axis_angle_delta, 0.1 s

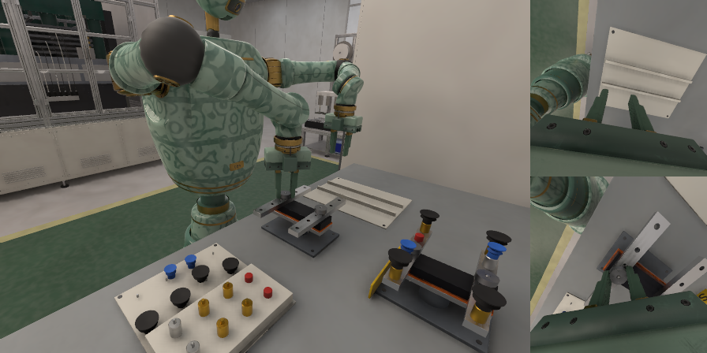R 380 -28 98, 0 1 -100, 65 76 0, 27. L 367 271 150, 0 0 -100, 100 1 0, 37. Base. Camera 754 -508 393, -63 67 -38, 72 69 2

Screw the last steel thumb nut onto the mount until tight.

right position: 0.0 0.0 0.1; rotation: 0.00 0.00 -1.00 26.7; gripper: 1.7
left position: 0.0 0.0 0.0
